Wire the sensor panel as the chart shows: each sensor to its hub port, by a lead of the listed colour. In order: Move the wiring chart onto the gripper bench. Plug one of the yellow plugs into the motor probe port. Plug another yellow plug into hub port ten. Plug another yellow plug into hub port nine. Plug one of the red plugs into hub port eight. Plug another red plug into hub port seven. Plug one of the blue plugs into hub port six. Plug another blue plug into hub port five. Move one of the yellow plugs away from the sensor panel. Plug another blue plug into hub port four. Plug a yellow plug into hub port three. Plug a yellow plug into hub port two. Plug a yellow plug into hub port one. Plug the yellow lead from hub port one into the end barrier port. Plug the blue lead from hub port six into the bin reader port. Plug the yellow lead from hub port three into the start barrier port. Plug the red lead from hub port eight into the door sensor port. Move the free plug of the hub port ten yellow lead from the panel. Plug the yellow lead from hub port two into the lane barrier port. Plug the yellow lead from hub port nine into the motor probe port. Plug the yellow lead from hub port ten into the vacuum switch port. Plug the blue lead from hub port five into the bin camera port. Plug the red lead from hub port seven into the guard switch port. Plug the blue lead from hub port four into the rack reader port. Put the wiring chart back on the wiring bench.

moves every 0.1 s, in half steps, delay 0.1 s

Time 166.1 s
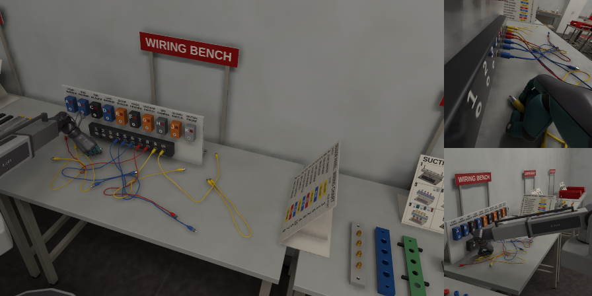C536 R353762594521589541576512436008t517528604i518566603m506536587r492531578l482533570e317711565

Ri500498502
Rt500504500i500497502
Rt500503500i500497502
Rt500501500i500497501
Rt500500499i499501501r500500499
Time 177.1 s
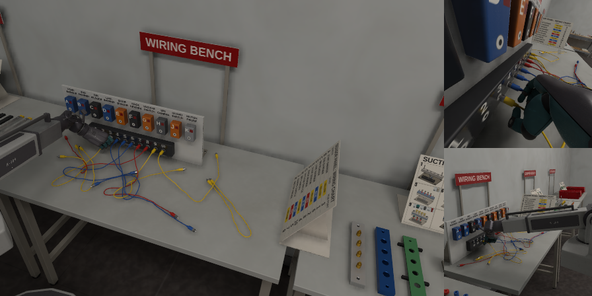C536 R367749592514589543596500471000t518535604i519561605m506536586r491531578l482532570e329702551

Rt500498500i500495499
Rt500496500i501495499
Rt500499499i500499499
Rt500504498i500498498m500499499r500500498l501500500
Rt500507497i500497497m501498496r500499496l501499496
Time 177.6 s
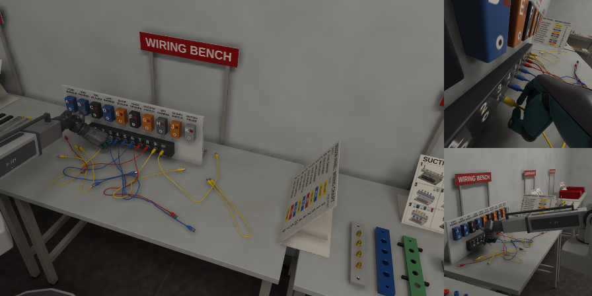C536 R367749592514589543596500471000t518534604i520555603m506536586r491531578l482532570e329702551

Rl502499496
Rt501505498i501496498m500498496r500499496l502499496
Rm500498496r500499496l501500496
Rm500498496r500499496l501499496
Rm500499496r500499496l501499496
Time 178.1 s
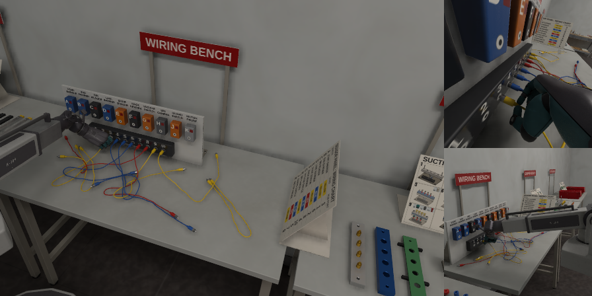C536 R367749592514589543596500471000t518538603i520555602m506534581r492530574l483531564e329702551

Rt500504498m500499496r500499496l501500496
Ri500495498m500499496r500499496l500500497
Rm500499496r500499496
Rm500499496r500499496l500500498
Rt501506497i501494496m500500497r500500497l500501499
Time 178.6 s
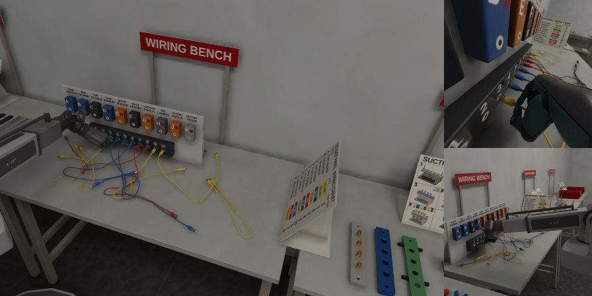C536 R367749592514589543596500471000t517538603i519554603m507532575r492528568l484530559e329702551

R502500502t502512493i503489492m500501498l500501501
R502500504t503517489i504485488r500501498
R505498508m500501499r500501498l501500501
R505498510t503517489m500500498r500500497l501500500
R505498514r500500497l501500499
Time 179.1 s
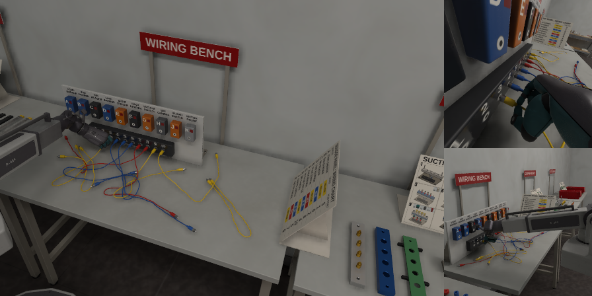C536 R367749593514589543596500470000t517539603i520553602m507533572r492529566l483531558e329702552

R507500515
R507502515
R505500514
R505502514
hold
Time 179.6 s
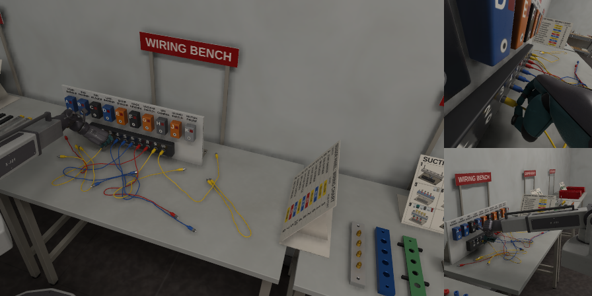C536 R368748594514589544595500470000t516539603i520553602m507532570r492528564l483531557e329701553

hold
hold
R503502510
R500500506
R500500502
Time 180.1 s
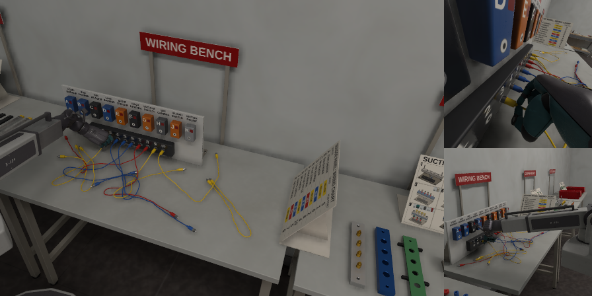C536 R368748594514589544595500470000t516539603i520553602m507532570r492528564l483531557e329702553

hold
Rt503510493i502492494m500500503r499501502l500500502
Rt502499498i500504500m500502507r499500503l500500508
R500502506t501492499i498513503m500502512r499501509l499501512
Rt501489502i498515504m499503513l500500508
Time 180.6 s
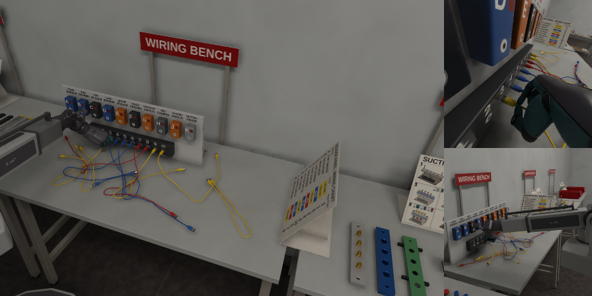C536 R367748594514589544596500470000t517539602i520556602m507533575r492529568l483531560e329701553

R502500500t500490501i497514503l500500504
R502498494t501494502i499505501r500501503l500501502
R499492486m500501502r500501503l500501502
R494484476i500498500l500501502
R489476465r500501502l500501504
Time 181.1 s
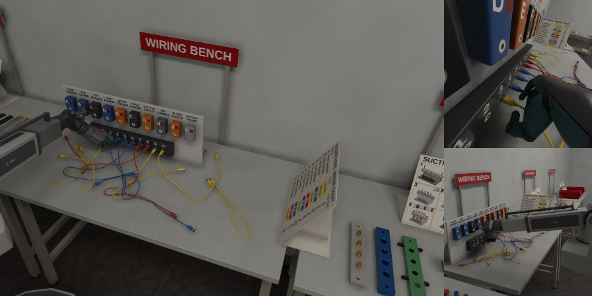C536 R367747592514589543596500471010t518527604i517569606m506536586r491530577l482532567e328701552

R490470455498500502500t499500500
R504466446493502511500l500500502
R525470440485502519500l500500501
R558482441475500534500
R586494445468498549500
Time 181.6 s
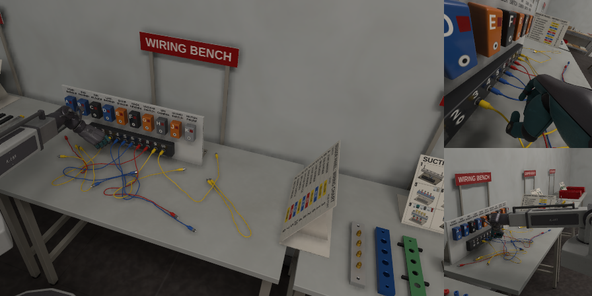C536 R368740578505593537595507470010t517527605i517568606m506536586r491531579l482532570e331692541

R604496450468490557500
R613490451472482558500
R618488449476476558500
R624492444481468560500
R626492442486462557500
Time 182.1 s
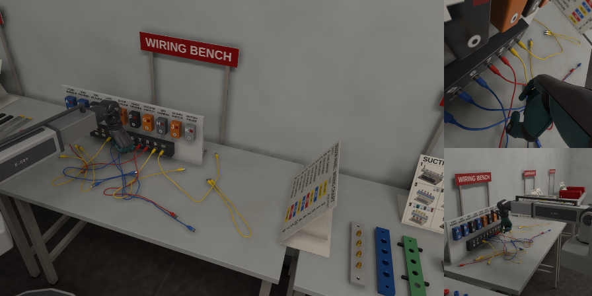C536 R394738564454588508585547476010t517527604i517568606m506536586r491531579l482532570e374681542

R628494444492458553500
R630502450499456544500
R635510453509456535500
R635514457518458521500
R633516460527460506500
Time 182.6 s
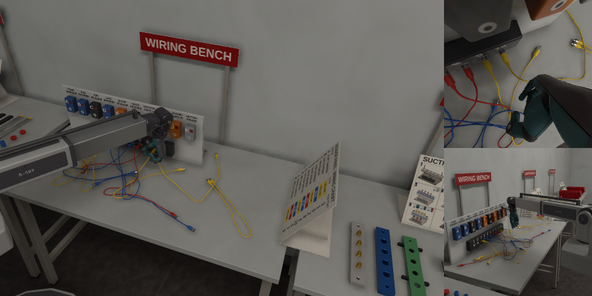C536 R428737549424562482562578505010t517527604i517568606m506536586r491531579l482532570e427683537

R631522462537462491500
R627526462547466480500
R623522460556472470500
R619516459561480461500
R607516458563490457500
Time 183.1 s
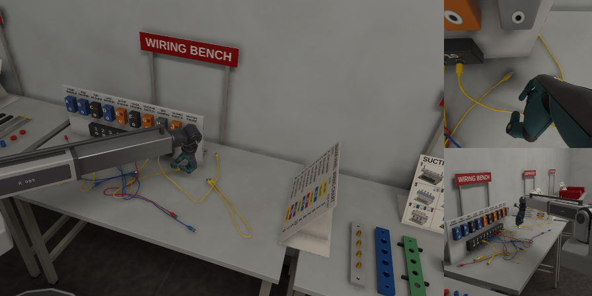C536 R464743539439578488562557554010t517527604i517568606m506536586r491531579l482532570e456687518

R593518459559498457500
R577518462549506464500
R564514467540510471500
R544510478529510480500
R527506490519510486500
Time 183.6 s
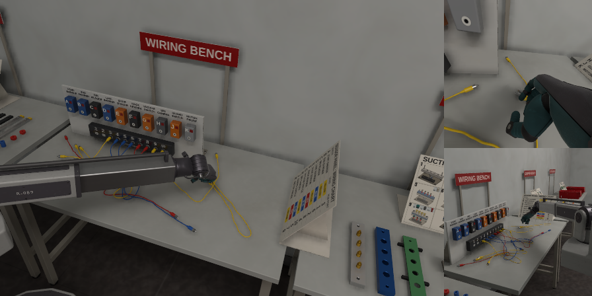C536 R487748530466590527573507568010t517527604i517568606m506536586r491531579l482532570e463698488

R512504497
R502502500
hold
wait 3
R498498502
R496498504
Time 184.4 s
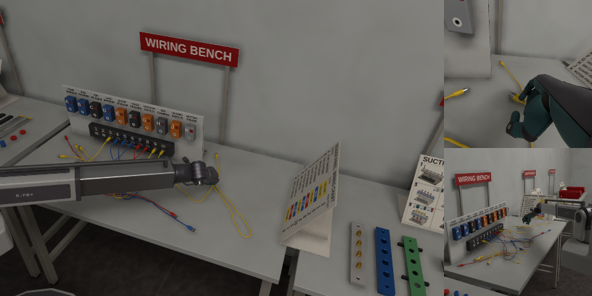C536 R490748530470590533575500566010t517527604i517568606m506536586r491531579l482532570e463702484

R498500502
hold
hold
B501499500
B507493500
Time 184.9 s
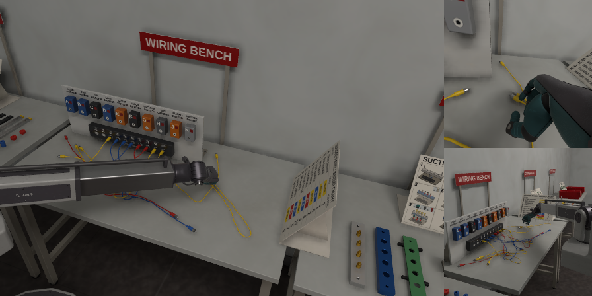C536 R489748530470590533575500566010t517527604i517568606m506536586r491531579l482532570e462701484

B517483500
R506504504500500500500 B525474500
B527471500
R502502500 B523477499
B512488499
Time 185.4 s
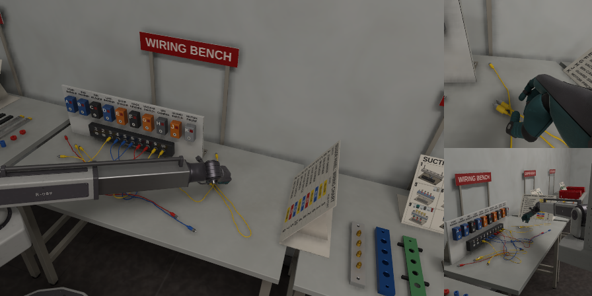C536 R505749532471590533575500566010t517527604i517568606m506536586r491531579l482532570e476702486

hold
hold
hold
hold
hold
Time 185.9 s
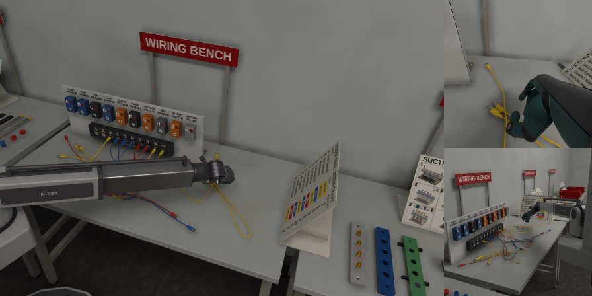C536 R507748532471590533575500566010t517527604i517568606m506536586r491531579l482532570e480701487

hold
hold
R489510511500506500500
R478524522500512500500
R464536531500516500500
R460542533500518500500
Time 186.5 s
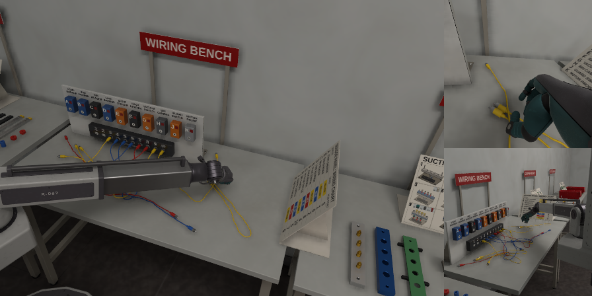C536 R505751535472590534578500563010t517527604i517568606m506536586r491531579l482532570e476704489

R468542527500516500500
R481536518500510498500
R491530511
R496522506
R500512502
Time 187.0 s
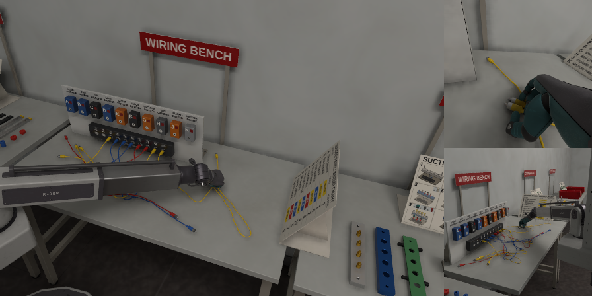C536 R498760540477590537584500554010t517527604i517568606m506536586r491531579l482532570e466712494

hold
hold
Rt501504499i501496499
Rt501505499i501495499
Rt500502500i500499500
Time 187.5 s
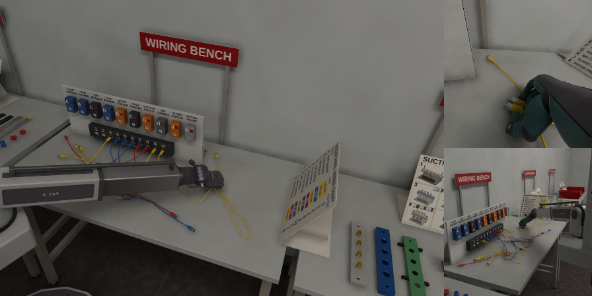C536 R498762541477590537584499554009t517527604i517568606m506536586r491531579l482532570e466713494

Rt500502499i500497499m500500499r500500498l501500499
Rt500503498i500496498m500499496r500499496l501499497
Rm500498496l501499496
Ri501496498m500498496r500499496l501499496
Rm500498496r500499496l501499496
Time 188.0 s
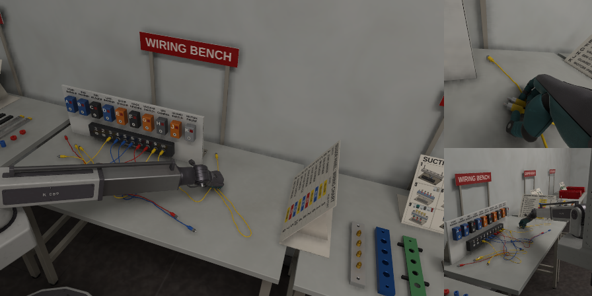C536 R498762541477590537584500554008t517528604i518567605m506535583r492531576l482531567e466713494

Rm500499496r500499496l501500497
Rm500499496r500499496l501500497
Rm500500497r500499496
Rm500500497r500499496
Rr500500497
hold
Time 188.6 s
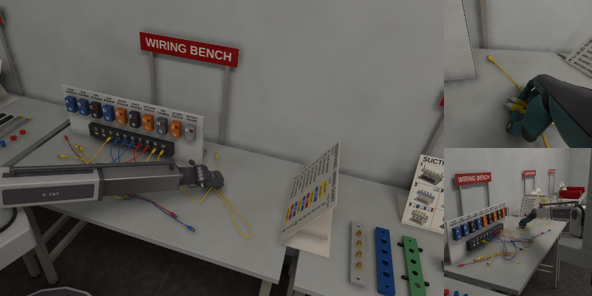C536 R498762541477590537584500554007t518528604i518567605m506533577r492529570l483531562e466713494

Rr500500498
Rr500500498
hold
hold
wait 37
R500496500
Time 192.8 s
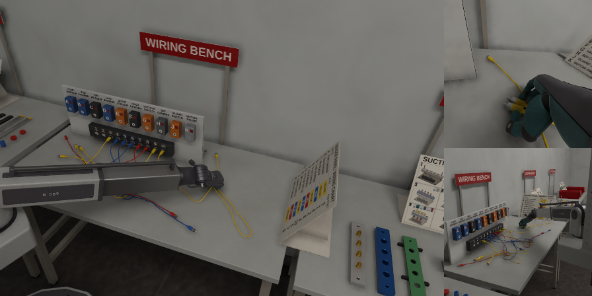C536 R498762541477590537584500554007t518528604i518567605m506533576r492529569l483531561e466713494

R502490500
R502484500
R500486500t500503499
R500492500t500503500i500498500
Rt500502500i500498500
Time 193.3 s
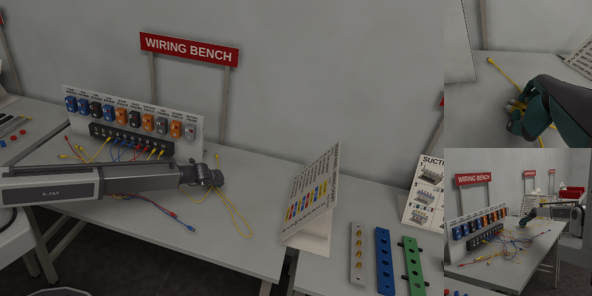C536 R498759540477590537584500554003t518531603i518564604m506533576r492529569l483531561e466711494

Rt500499501i500500501m500503511r499502509l499502510
Rt500502501i500497500
R500498502t500504501i500496500
R498492500l500501503
R494488498t500504500i501496499
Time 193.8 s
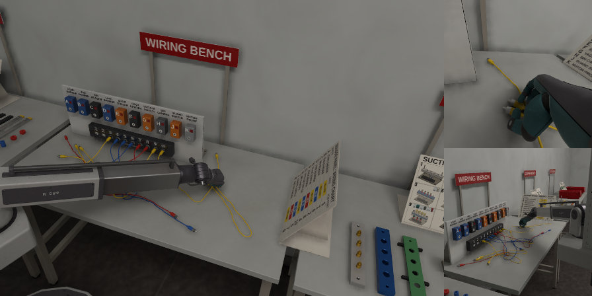C536 R498759540477590537584500554000t518533604i518561604m506536586r491531578l482532570e466711494

R488490495i501495499
R485498493t500502500
R483510491t500502500i501496499
R485518491t500503500i500497499
R488522495t500503500
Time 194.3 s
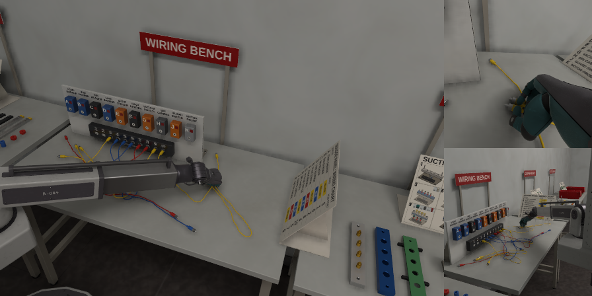C536 R495758539477590537584499554000t518538604i520555603m506536586r491531579l482532570e463710492

R492522497t500498500i499506502
R496518498t500493499i499510502
R498518500t500499500i499507503
R500516500t500497500i498509504
R502516502t500496500i497513505
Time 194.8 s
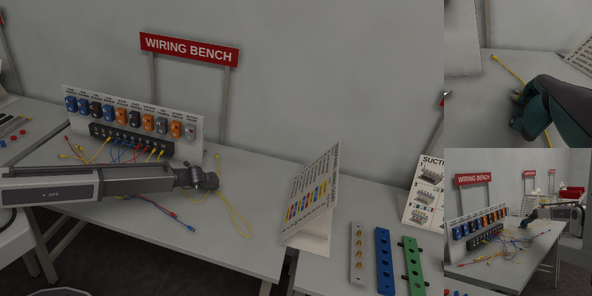C536 R493762537477590538584499554000t517535604i520556601m506536587r491531579l482532570e460713491

R502516502t500494500i496516506
Rt500503500i499502504
R502516502498500504500t500505500
R502516502t500505500
Rt500503500i500499503
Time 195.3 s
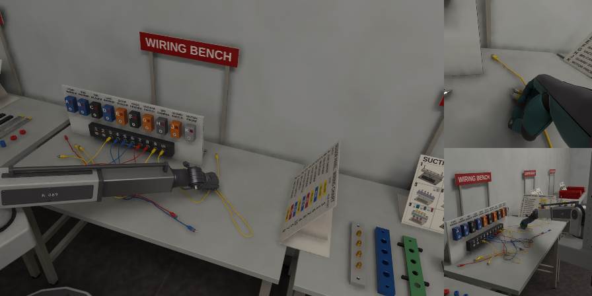C536 R493762537478590538584498554000t517536604i520555600m506536587r491531579l482532570e460714491

Rt500503500i500498502
Rt500503500i500498502
Rt500504500i500498502
Ri500498502
Rt500504499
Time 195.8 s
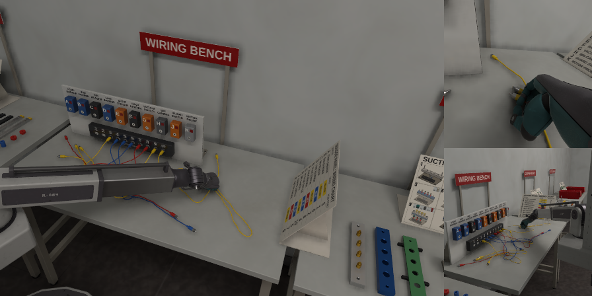C536 R493762537478590538584499553000t517539605i521550600m506536586r491531579l482532570e461714491

Rt500504499
hold
R500510504
R500506504t501505498
R500500504
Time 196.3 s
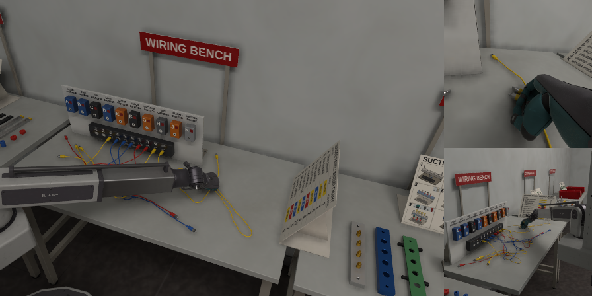C536 R493762537477590538585499553000t517540606i521550601m506536586r491531579l482532570e461714491

R500490504
R500478502t500501497i500498499r500500499
R500466500t501505496i501495497m500499497r500499496l501500498
R500456498t501506495i501495496m500498496l502499496
R502450500m500498496r500499496
